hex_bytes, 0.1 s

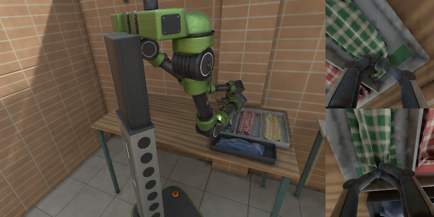R 362 737 1051, 1 100 1, 89 0 -45, 0, tips 0 -6 142, 12 6 144, -12 6 144. L 472 737 1279, 0 100 0, -22 0 97, 0, tips 0 4 141, 12 -7 145, -12 -6 145. Base. Camera 771, -4 47 88, 100 8 0

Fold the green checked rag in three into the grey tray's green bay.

8097FD804800800800FFF800800800800800800800800800800800800800800800FFF800800800800800800800800800800800800
